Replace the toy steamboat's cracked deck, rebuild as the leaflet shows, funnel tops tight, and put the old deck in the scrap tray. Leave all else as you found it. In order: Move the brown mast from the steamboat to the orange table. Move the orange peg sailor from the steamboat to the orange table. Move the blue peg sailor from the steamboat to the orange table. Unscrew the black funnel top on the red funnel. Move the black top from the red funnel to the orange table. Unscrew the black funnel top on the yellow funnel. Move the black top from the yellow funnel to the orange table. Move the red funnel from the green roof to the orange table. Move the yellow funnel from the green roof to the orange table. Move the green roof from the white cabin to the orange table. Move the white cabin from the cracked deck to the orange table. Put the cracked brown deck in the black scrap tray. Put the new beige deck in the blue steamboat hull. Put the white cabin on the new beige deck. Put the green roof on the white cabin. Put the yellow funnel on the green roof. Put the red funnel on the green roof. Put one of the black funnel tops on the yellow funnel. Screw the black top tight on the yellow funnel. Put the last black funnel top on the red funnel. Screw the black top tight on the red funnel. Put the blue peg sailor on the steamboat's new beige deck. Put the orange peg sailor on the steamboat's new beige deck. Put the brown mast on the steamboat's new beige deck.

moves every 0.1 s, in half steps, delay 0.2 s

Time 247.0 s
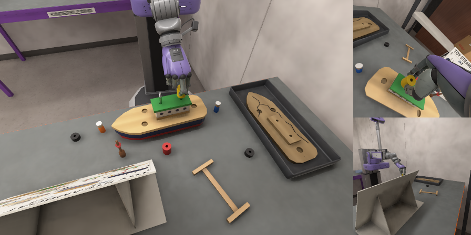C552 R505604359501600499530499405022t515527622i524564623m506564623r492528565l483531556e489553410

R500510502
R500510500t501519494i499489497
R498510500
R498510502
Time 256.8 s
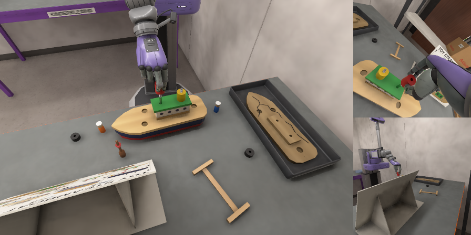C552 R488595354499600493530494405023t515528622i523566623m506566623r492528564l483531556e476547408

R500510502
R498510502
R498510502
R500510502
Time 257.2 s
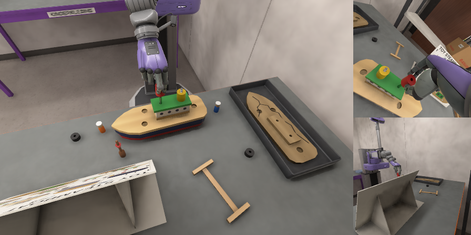C552 R488598354499600493530493405023t515528622i523566623m506566623r492528564l483531556e476549409

R500510502
R500510502
R498510500
R498510500502500500500
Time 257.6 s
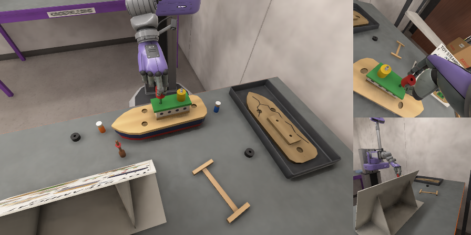C552 R488600354499600493530493405023t515528622i523566623m506566623r492528564l483531556e476551409

R498510500502500498500
R498508500504500499500
R498508500505500497500
R498510500t501511497i500495499m499493497
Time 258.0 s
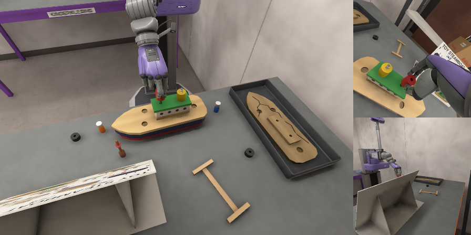C552 R488602354499600494530495405023t515528622i523566623m506566623r492528564l483531556e476553408

R498510500
R498510500
R498510502
R498510502
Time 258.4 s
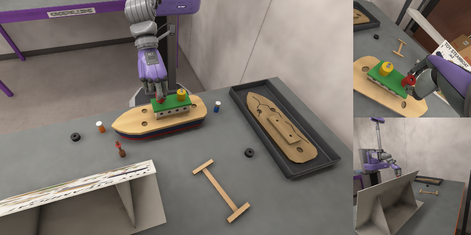C552 R488605354500600496530496405023t515528622i524566623m505565622r492528564l483531556e476554407

R500510502
R500510500
R500510502
R498510502
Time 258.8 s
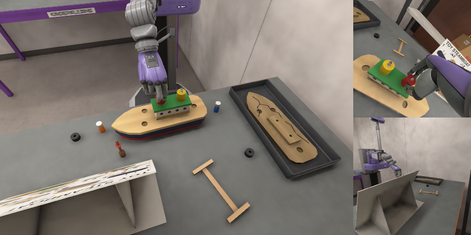C552 R488607354500600496530496405023t515528622i524566623m505565622r492528564l483531556e476556407

R498506502
hold
hold
R500502500t501505499i499498500m500497499r500500499
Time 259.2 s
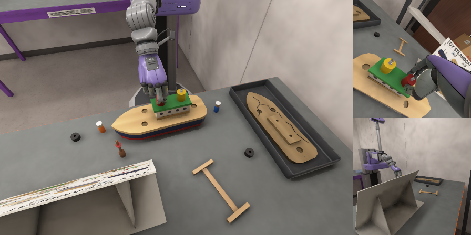C552 R488608354500600496530496405023t515528622i524566623m505565622r492528564l483531556e475557407

Rt500500499i500499500m500499500r500500501
Rt500499500i500501500m500501500r499500500
Rr500500499
Rt500499500i500502500m500501500r500500499
Rm500502500
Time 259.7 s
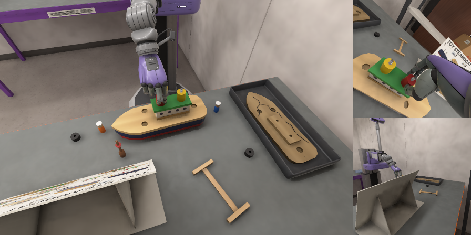C552 R488609354500600496530496405025t515526622i524567623m505566623r492528565l483531556e476558407

Rt500495500i500505500m500506500r500500501l500500501
Rt500492500i500509500m500509500r500501505l500500502
Rt500493500m501508500r500501506l500500505
Rl500500507
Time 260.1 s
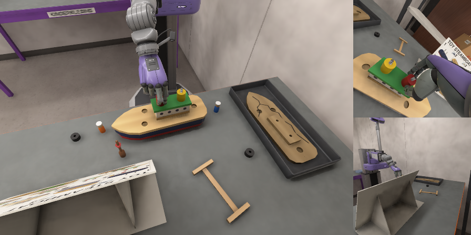C552 R488609354500600496530496405032t515524622i524570623m505570623r492528565l483531557e476558407

Rr499502508l500500510
R498488502r500501503l500500506
R498470502i499500500r500501503l500500505
R500450502r500501503l500501502
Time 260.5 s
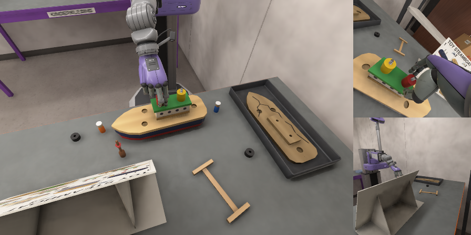C552 R488609354500600496530496405044t515518622i524577623m506577623r491530574l482531565e476557407

R502436500l500501502
R526442490502500500500l500501502
R563460476l500501502
R593486462t500501500l500501502
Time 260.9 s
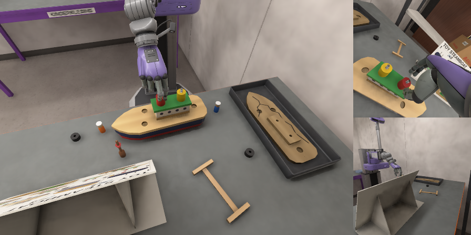C552 R488599354500600496530496405044t515518622i523577623m506577623r492531577l482532568e477549406

R604512458t501506500i500497500m500497500r500499499l500500501
R606530456502500500500t500501500i500499500m500499500r499500500l500500501
R606540458t501503500i500498500m500498500r500500499
R602544460t500499500i500501500m500501500r500501500
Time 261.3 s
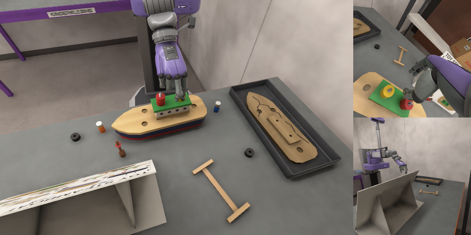C552 R506598346500600497530497405040t515520622i523575623m506575623r491531578l482532570e493549397

R602546460500500498500r501500500
R600550459
R599552461r500499500
R597554461500500500500
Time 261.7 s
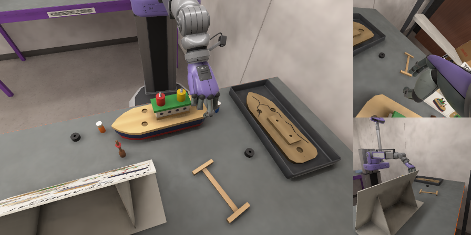C552 R527607337500600499530499404041t515520622i523576623m506576623r492532578l482532570e511557387

R597556461
R595558463500500498500
R593562462500500498500
R580566468
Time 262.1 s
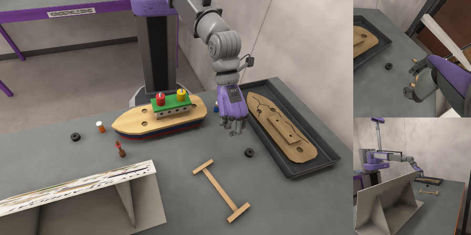C552 R547618329499600499530500404041t515520622i523576623m506576623r491531578l482532570e529566377

R565570474500500500500
R541560484
R517542493
R502522500
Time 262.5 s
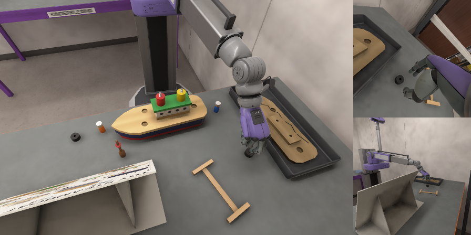C552 R563632323499600500529501404041t515520622i523576623m506576623r491531578l482532570e542578370

hold
hold
hold
hold
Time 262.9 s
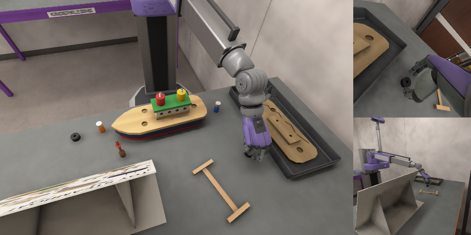C552 R564636322499600500529500404041t515520622i523576623m506576623r491531578l482532570e542581370

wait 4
R496496501
hold
R498496502
hold
hold
R498508500500500498500
R496518499
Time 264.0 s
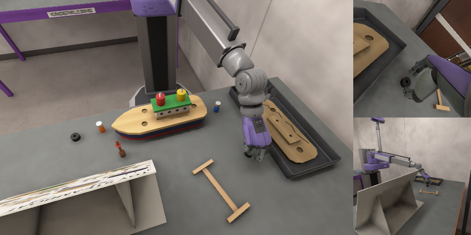C552 R564636322499600500529500404041t515520622i523576623m506576623r491531578l482532570e542581370

R496522499
R496520499t500501500i500499500m500499500
R498512502t500504500i500495500m500496500
R498504502
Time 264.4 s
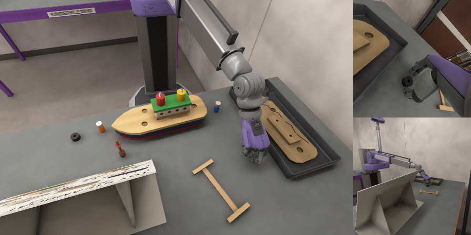C552 R564640322500600500529500404041t515520622i523576623m506576623r491531578l482532570e541584369

Rt500504500i500495500m500496500
Rt500503500i500495500m500496500
Rt500503500i500495500m500496500
Rt500503500i500495500m500496500
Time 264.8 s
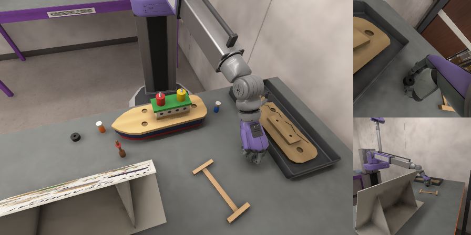C552 R564641322500600500529500404031t515524622i523570623m506571623r491531578l482532570e541585369

Rt500504500i500495500m500496500
Rt500499500i500499500m500496500
Rm500496500
R498498502m500496500
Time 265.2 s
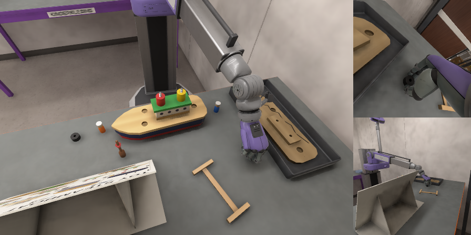C552 R564641322500600500529500404025t515526622i524566623m506566623r491531578l482532570e541585369

Rt500501500i500499500m500501500
Rt500507499i500494499m500499499r500500498
Rt501510498i500493499m500498499r500499496l501499497
R495486503500498500500t500507498l502499496
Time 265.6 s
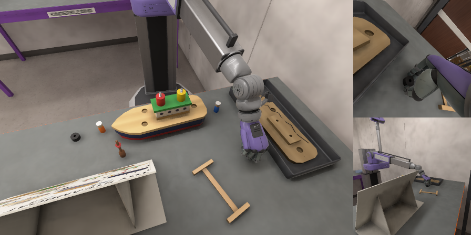C552 R564641322500600500529500404025t515525622i524565623m506565623r491531578l482532570e541585369

R491468507500496500500t501507498m500497499r500499496
R475444516500490500500t501509498i499494499m500496499r500499496l502500496
R451426529500482500500t502511498r500499496l501499496
R432414542500474498500r500499496
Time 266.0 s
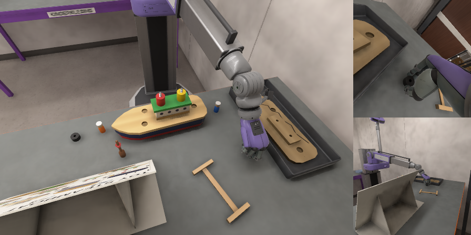C552 R562636323500600500532500405023t515526622i524564623m506564622r492530574l483531566e539581370

R423416548500470500500t502512497i498494499m500496499r500499496l501499496
R417420551500466500500t502513496i498493498m500495498r500499496
R414426553502466500500t502515496i498492499r500499496l501500497
R412428555502464498500t502514496r500499496
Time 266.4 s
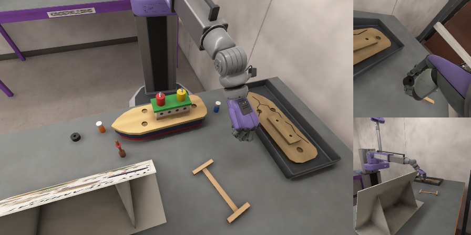C552 R548620332500600500550500413023t515526622i524564623m507564623r492529570l484530561e522567378

R412430555502464500500m499494498r500500496l500501499
R408432556500464500500i499491498l500501499
R408434556500464500500
R408436558502462500500r500500497l500501499
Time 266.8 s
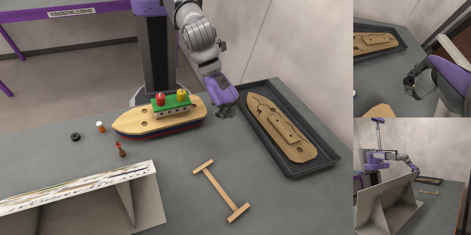C552 R531606343500600499570500428022t515527622i524564623m506564623r492528566l483530558e503555385

R408440558502462500500
R410456556502460500500
R412480553502458500500
R435500538504444501500
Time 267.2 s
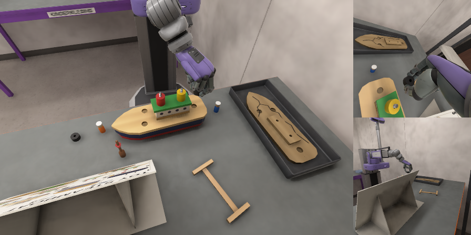C552 R513595354500600499586499449022t515527622i524564623m506563623r492528564l483531557e485546391

R466508521504420501500
R489510504502400500500
R498510500502390500500
R498508498502390500500
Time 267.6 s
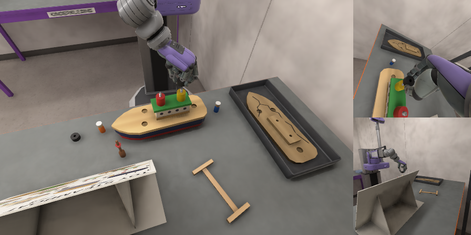C552 R505596360500600499600500496022t515527622i524564623m506563623r492528564l483531557e477546382

R498508500502396500500
R498506500502414500500
R500504500502440502500
R500502500502466502500
